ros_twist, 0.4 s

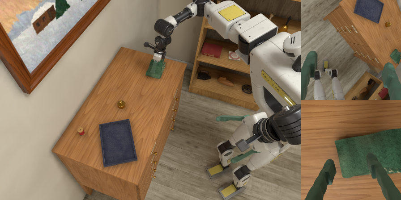R 409 -653 81, 13 -17 -98, -64 -77 4, 61. L 512 140 536, 18 -42 -89, -9 -91 41, 124. Camera 894 368 1242, -24 -54 -81, -91 41 0

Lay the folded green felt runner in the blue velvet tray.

right_twist: {linear: {x: -0.008, y: 0.025, z: -0.075}, angular: {x: -0.02, y: 0.04, z: 0.10}}
right_gripper: {position: 0.052}
left_twist: {linear: {x: 0.000, y: 0.000, z: 0.000}, angular: {x: 0.00, y: 0.00, z: 0.00}}
left_gripper: {position: 0.124}
